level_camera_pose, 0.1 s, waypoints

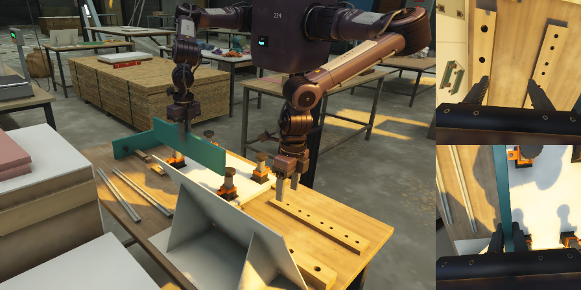R -111 416 973, 0 100 0, 74 0 67, 14. L 200 473 724, 0 100 0, 68 0 73, 68. Base. Camera 625, 0 42 91, 100 -1 0
R472604493500600500574500567014 L550618431500600500568500573068 B500500500

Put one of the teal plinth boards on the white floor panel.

R474614491500600500575501566000 L550618431500600500569500572068 B500499500
